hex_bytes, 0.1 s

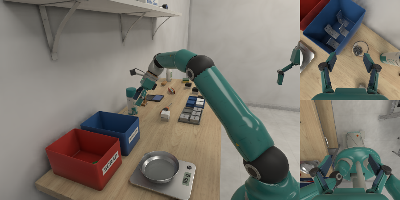R 548 220 608, 0 100 0, 93 0 -37, 96. L -81 341 788, -54 83 -15, -25 1 97, 74. Camera 522, -1 39 92, 100 3 0

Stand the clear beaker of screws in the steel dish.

80080080080080080000078B8B285B7FE8537EA3A2
